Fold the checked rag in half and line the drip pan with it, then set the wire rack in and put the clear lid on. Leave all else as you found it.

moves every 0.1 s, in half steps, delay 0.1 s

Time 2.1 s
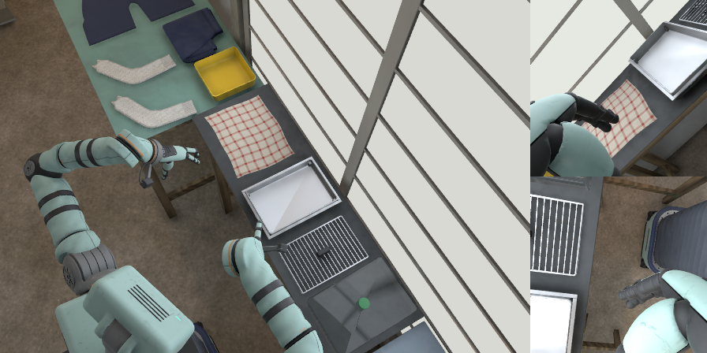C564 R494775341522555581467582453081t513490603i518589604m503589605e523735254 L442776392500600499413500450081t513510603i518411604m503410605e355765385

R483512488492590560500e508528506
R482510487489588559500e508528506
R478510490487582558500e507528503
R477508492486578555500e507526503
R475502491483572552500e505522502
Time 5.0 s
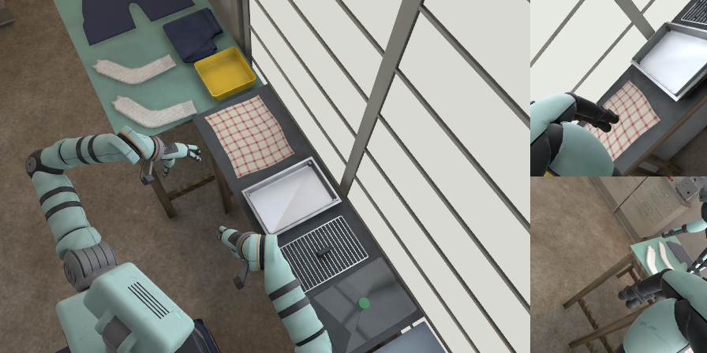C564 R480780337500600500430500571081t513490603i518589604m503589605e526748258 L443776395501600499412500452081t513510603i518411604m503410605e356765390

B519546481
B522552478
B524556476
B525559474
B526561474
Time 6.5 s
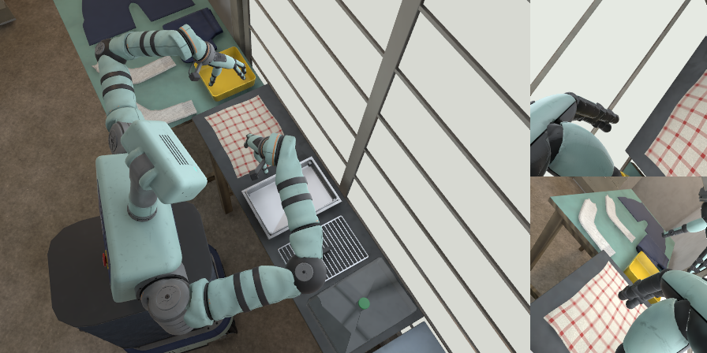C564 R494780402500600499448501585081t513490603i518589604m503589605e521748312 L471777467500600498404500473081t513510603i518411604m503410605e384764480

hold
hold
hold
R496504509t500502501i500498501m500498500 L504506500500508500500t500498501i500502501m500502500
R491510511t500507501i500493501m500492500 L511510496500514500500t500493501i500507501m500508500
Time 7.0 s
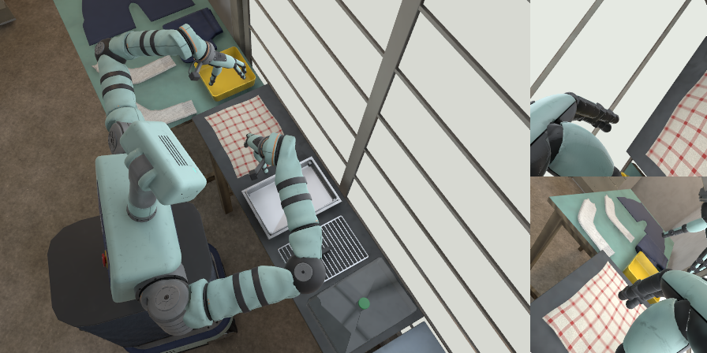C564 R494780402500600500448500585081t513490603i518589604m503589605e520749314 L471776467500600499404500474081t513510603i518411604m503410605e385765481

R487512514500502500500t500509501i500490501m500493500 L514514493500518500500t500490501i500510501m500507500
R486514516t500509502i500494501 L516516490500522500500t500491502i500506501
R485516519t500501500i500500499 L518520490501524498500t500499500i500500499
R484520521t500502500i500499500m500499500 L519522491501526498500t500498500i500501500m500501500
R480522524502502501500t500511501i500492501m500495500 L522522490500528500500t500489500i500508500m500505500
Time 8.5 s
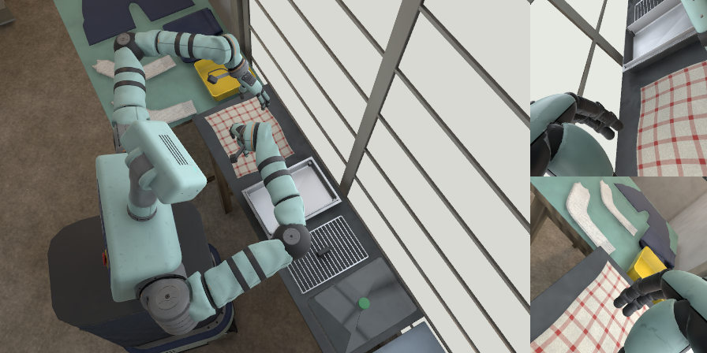C564 R480800424500600500452500588063t513502605i518577605m504577605e513759337 L491799461499600499416499554064t513499604i518423606m504422605e402760484

R479526528 L524524491499532497500
R480524526502502501500 L522524490501532498500
R480522524502502501500 L523526488500530500500
R481520522 L523524488500528500500
R482518520501502498500 L522522490501526498500
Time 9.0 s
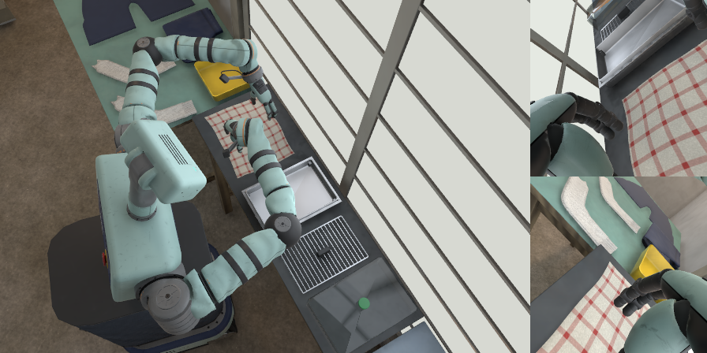C564 R475807432500600499453500588064t513501605i518577605m504578605e509762343 L497806459499600499433500574064t513499604i518423606m504422605e412770485

R484518521 L519520491501524498500
R485516519502502501500 L517518492500522500500
R486514516502502501500 L515516491500520500500
R489510515 L512512492503516499500
L506506496503508499500
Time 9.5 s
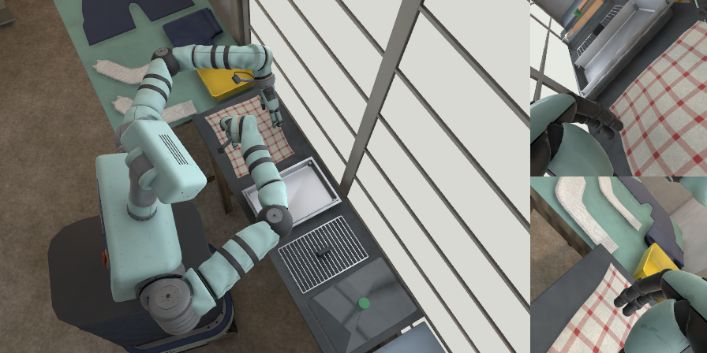C564 R471813438500600500455500589064t513501605i518577605m504578605e504765349 L503812457499600499452501588064t513499604i518423606m504422605e423779484

R496498500 L501498498500502500500
L497496497
hold
R500498496
R500504496 L499502497
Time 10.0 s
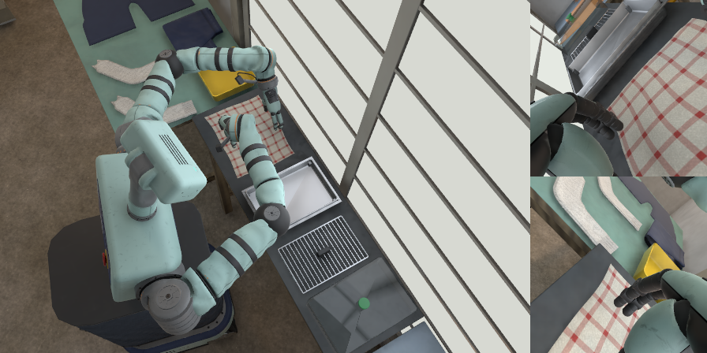C564 R470814439500600500455500589064t513501605i518577605m504578605e503766350 L504813457499600499456500590064t513499604i518423606m504422605e425780483

R500508496 L499508497
R498514495 L500512496
R498516495 L500516496
R497516497 L500518496501500498500
R497516497501502498500 L500516496
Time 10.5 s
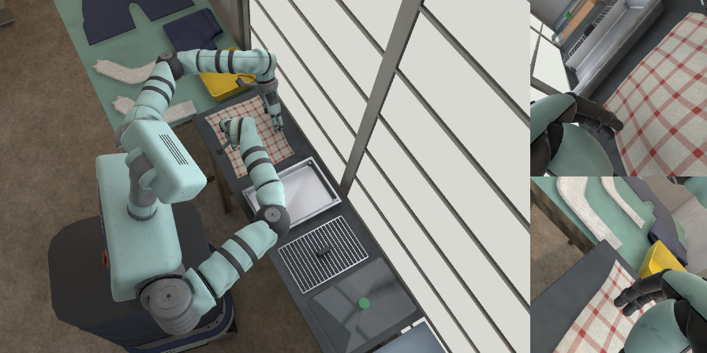C564 R471817439500600500455500589064t513501605i518577605m504578605e503768349 L504817456499600499456500590064t513499604i518423606m504422605e425782483

R498514495 L500514496
R500510496 L500510496
R499504497 L499504497
hold
hold
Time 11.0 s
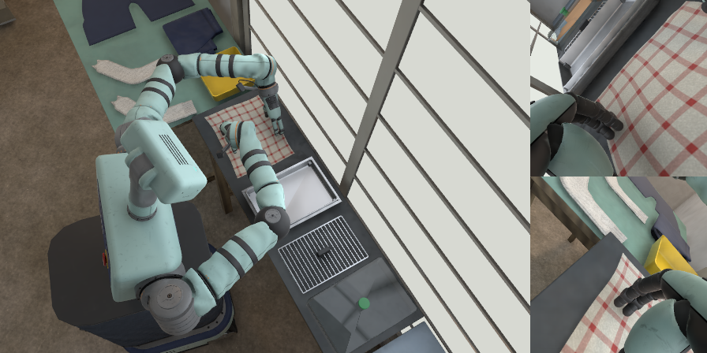C564 R471821438501600500456500590064t513501605i518577605m504578605e503770349 L504821456499600499456500590064t513499604i518423606m504422605e424785483

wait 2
L497494497
hold
L497494497
hold
L499496497
hold
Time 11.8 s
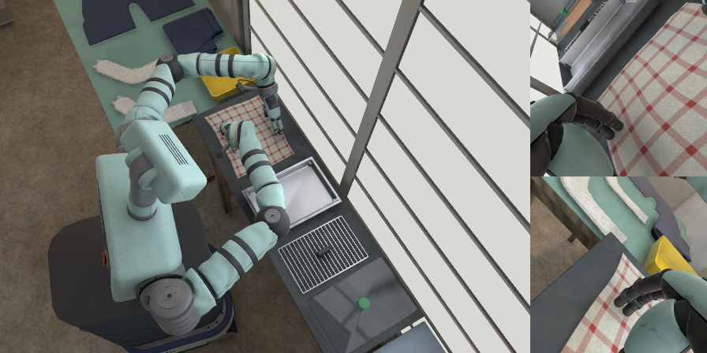C564 R471821438501600500456500590064t513501605i518577605m504578605e503770349 L504821456499600499456500590064t513499604i518423606m504422605e424784483

R499498497 L499498497
R499500497 L499500497
R497502497 L499502497
R497502497 L499502497
R499502497 L499502497
R499502497
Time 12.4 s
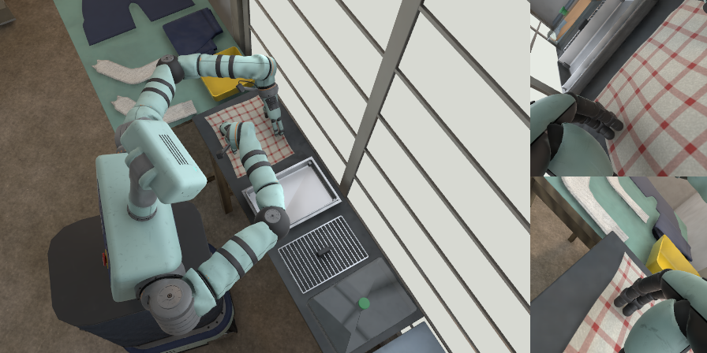C564 R470822438501600500456500590064t513501605i518577605m504578605e503770349 L504822456499600499456500590064t513499604i518423606m504422605e424785483

R499504497 L496502498
L498504499
R499502497
L498502499
hold
Rm500500501 Lt500499501m500499501
hold
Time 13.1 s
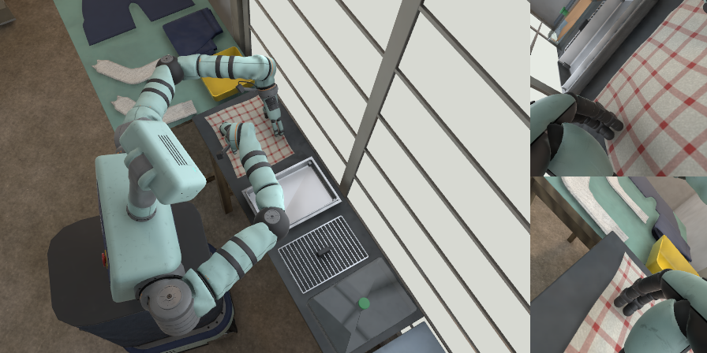C564 R470823438501600501456500590064t512501604i518577605m503577605e503771349 L504822456500600499455501590064t513499605i518423606m503423605e424786482

Rt500505500i500495500m500495501 Lt500494500i500504499m500505500
Lt500496500i500504500
Rt500505500m500495500 L498502499500500500500i500504500
Rt500505500i500495500m500495500 Lt500495500i500506500m500501500
Rt500505500i500495500 Li500505500
Rt500505500i500495500m500499500 Li500505500
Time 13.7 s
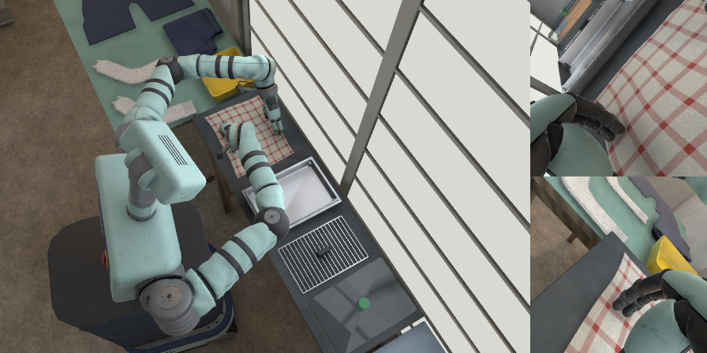C564 R470823438500600501456499590057t512505604i518572605m503576605e503771349 L504822456500600499455501589059t513498604i518428605m503424605e424786482

Rt500505500i500495500 Lt500494500i500505500
Rt500505500i500495500 L498504499
Rt500505500 Lt500494500i500505500
Rt500505500m500499500 L498502499t500499500
Rt500505500
Li500505500
Rt500505500i500499500
Ri500500499
L498504499i500505500
Rt501500500m500499500
Rt501504500i500497501m500498501
Rt501509500i500495501m500496501 Li500505500
Rt501512499i500493500m500495500 L497502501t500497501i500501500m500501501
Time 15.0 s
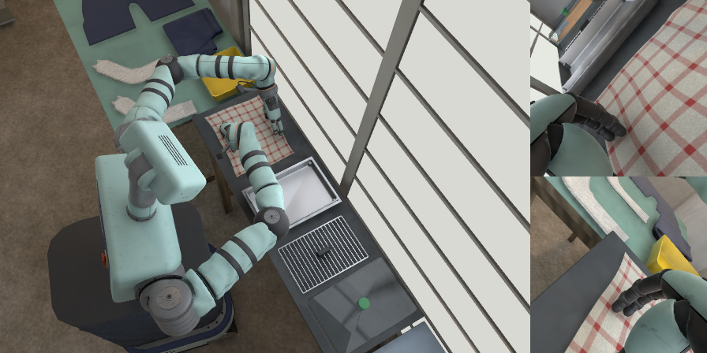C564 R470823438501600500456500590052t512509604i518569605m503577605e502771349 L504822455500600499455501589057t513498604i518431605m503425605e424786482

Lt500492501i500503500m500502501
Rt501509499i500494499m500494500 Lt501488500i500506499m500503500
Rt501508499i500494499m500494500 L498504499t501487499i500507499m500504499
Rt501507499i500494499m500493500
Rt500506499i500495500 Lt501488500i500504500m500505500
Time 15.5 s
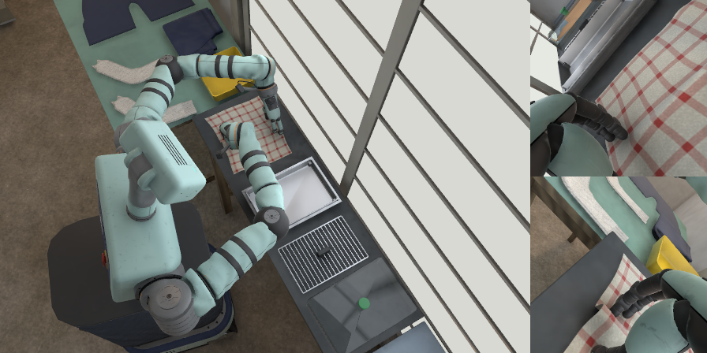C564 R470823439501600501456500590033t513521603i518560604m503574605e502771349 L504822456500600499455501589048t513493604i518437605m503427605e424786483

Rt500504499m501493500 Lt501488499i500504499m500505500
Rt500503500i500497500m501492500 Li500505499m500505500
Rt500503500 Lt501489499i500504500m500505500
Ri500497500m500492500 Lt500490499i500503500m500505500
Rt500503500m500492500 Lt500490499i500503500m500506500
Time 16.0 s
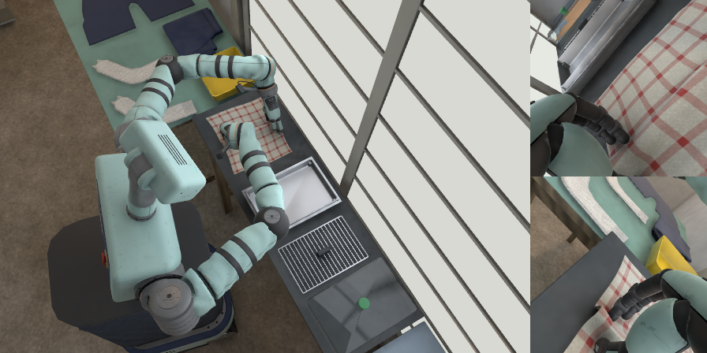C564 R470823439500600501456499590025t513526603i518556604m504572605e503771349 L504822456500600499455501590037t513486604i518443604m503430605e424786482

Ri500498500m500491500 Lt500490499i500503500m500506500
Rt500503499i500497499 Li500503500
Rm500491499 Lt501493499i500503500m500506500
Lt500494499i500503499m500507499
Rt500501500i500499500 Lt500495499i500503499
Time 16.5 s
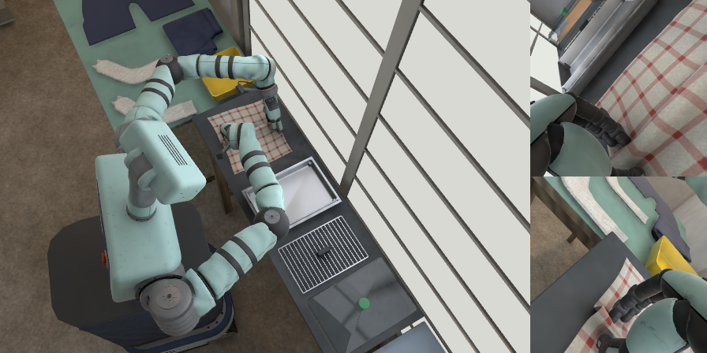C564 R470823438500600501456499590018t514530602i518553604m503568605e503771349 L504822455500600499455501590026t513478603i517447604m503433605e424786482

Lt500496500m500507500
Ri500499500 Li500502500
Rt500501500i500499500m500494500 Lt500496500m500505500
Ri500499500 Li500502500m500506499
Rt500502500i500499500 Lt500496499i500503500m500506499
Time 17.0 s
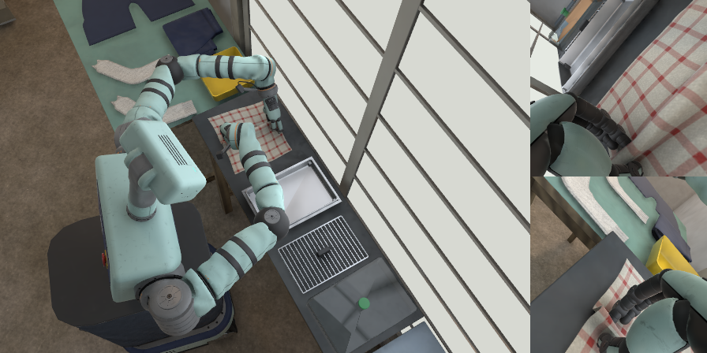C564 R470823438501600501456499590015t514531602i518551604m503566605e503771349 L504822455500600499455501590018t513474603i517450603m503436605e424786482

Ri500499500 Lm501506499
Ri500499500m500494500 Lt500497499i500502500m501505500
Rt500501500i500498500 Lt500497499i500502500
Rt500501500 Lm500504500
Rm500493499 Lt500498500i500502500m500504500
